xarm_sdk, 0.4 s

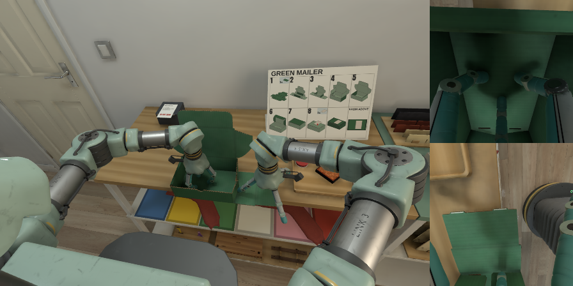R 486 -218 825, 0 -10 -99, -83 56 -6, 142, tips 0 -109 127, 92 54 133, -92 54 132. L 521 46 817, 0 0 -100, 85 53 0, 48, tips 0 32 146, 27 -16 146, -28 -16 146. Base. Camera 38 -189 1506, 69 22 -69, 20 -97 -11
right.set_servo_cartesian([485.7, -217.9, 825.4, -176.6, -4.8, -124.4])
right.set_gripper_position(850)
right.move_thumb(0.0, -109.5, 127.1)
right.move_index(92.3, 53.5, 132.6)
right.move_middle(-92.3, 54.1, 132.4)
left.set_servo_cartesian([521.1, 45.9, 817.4, -179.8, 0.2, 122.0])
left.set_gripper_position(285)
left.move_thumb(0.0, 31.7, 146.1)
left.move_index(27.4, -15.6, 146.3)
left.move_middle(-28.2, -15.6, 146.4)
base.move(0.0, 0.0, 0.0)

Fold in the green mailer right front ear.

right.set_servo_cartesian([473.1, -164.5, 825.9, -177.2, -4.8, -116.7])
right.set_gripper_position(848)
right.move_index(95.9, 55.4, 127.8)
right.move_middle(-102.9, 59.0, 116.6)
left.set_servo_cartesian([518.1, 48.7, 804.7, -180.0, -0.1, 122.2])
left.set_gripper_position(405)
left.move_thumb(0.0, 32.1, 146.1)
left.move_index(46.2, -26.6, 150.3)
left.move_middle(-35.6, -17.6, 149.3)
